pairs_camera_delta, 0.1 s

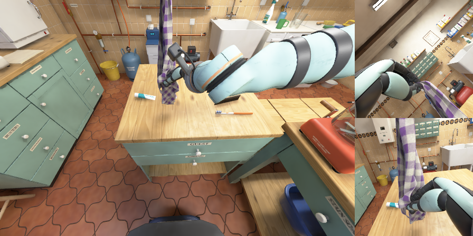R -35 -110 359, -76 21 61, 29 -73 62, 0, tips 11 40 104, 18 42 106, 3 37 105. L -40 -285 246, 10 -8 99, -12 99 9, 0, tips 12 -40 102, 19 -49 105, 4 -50 104. Base. Head -3 34. Camera 1246, 1 -65 -76

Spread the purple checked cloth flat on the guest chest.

R: position x=+0 y=+0 z=+0 thumb thumb_x=+4 thumb_y=+25 thumb_z=-12 index index_x=-3 index_y=-19 index_z=-10 middle middle_x=+1 middle_y=-7 middle_z=-4 | L: position x=+0 y=+0 z=+0 grip=+1 thumb thumb_x=+3 thumb_y=-15 thumb_z=-8 index index_x=-2 index_y=+14 index_z=-6 middle middle_x=+0 middle_y=+6 middle_z=-2 | base forward=+0 left=+0 turn_left=+0.0 | head pan=+0.0 tilt=+0.1
